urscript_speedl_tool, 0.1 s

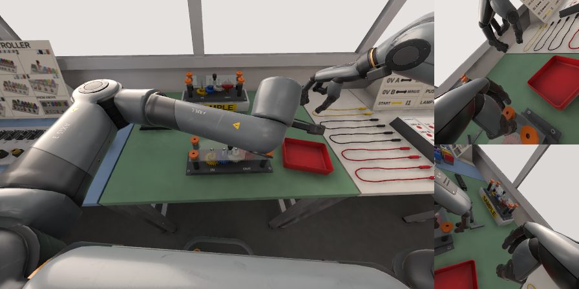R 297 275 381, 0 100 -1, -52 1 86, 33, tips 17 22 123, 26 71 125, 6 72 124, -13 40 67. L 153 347 310, -1 100 0, -34 0 -94, 33, tips 17 -22 124, 26 -72 125, 6 -72 125, -13 -40 66. Base. Camera 1251, 0 78 62, 100 0 0

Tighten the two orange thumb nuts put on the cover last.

speedl(in_tool([0.000, 0.000, 0.000, 0.00, 0.00, 0.00]), a=5) # right
rq_move(168) # right
set_thumb([0.000, 0.000, 0.000]) # right
set_index([0.000, 0.000, 0.000]) # right
set_middle([0.000, 0.000, 0.000]) # right
set_ring([0.000, 0.000, 0.000]) # right
speedl(in_tool([0.001, 0.004, -0.069, 0.00, 0.00, 0.00]), a=5) # left
rq_move(169) # left
set_thumb([0.000, 0.000, 0.000]) # left
set_index([0.000, 0.000, 0.000]) # left
set_middle([0.000, 0.000, 0.000]) # left
set_ring([0.003, 0.000, 0.011]) # left
set_base([0.000, 0.000, 0.00])
